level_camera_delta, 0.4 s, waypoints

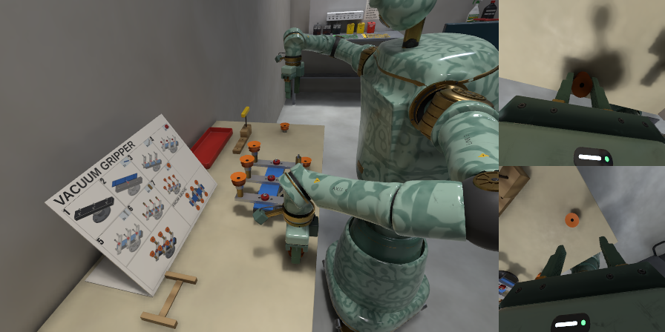R 161 384 1133, 0 100 0, 61 0 79, 64. L 77 542 422, 0 100 1, 17 -1 98, 31. Base. Camera 566, -4 55 83, 100 7 0

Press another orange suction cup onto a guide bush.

R500500500 L500447505500500500487 B500500500
